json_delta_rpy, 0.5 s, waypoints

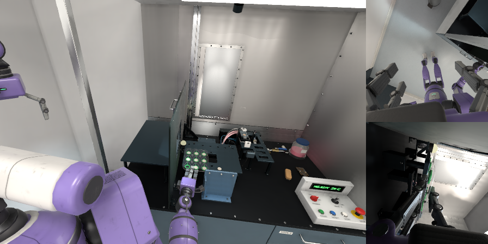R 289 -688 137, 62 -78 0, 0 0 100, 10. L 488 -25 584, 0 0 -100, 0 -100 0, 128. Camera -249 -136 891, 67 -57 -48, -63 -78 5

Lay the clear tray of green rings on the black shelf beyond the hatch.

{"right": {"position": {"x": -26.9, "y": -25.9, "z": 153.6}, "rotation": {"roll": 0.0, "pitch": 0.0, "yaw": 30.9}, "grip": 0.05}, "left": {"position": {"x": 0.0, "y": 0.1, "z": 0.0}}}
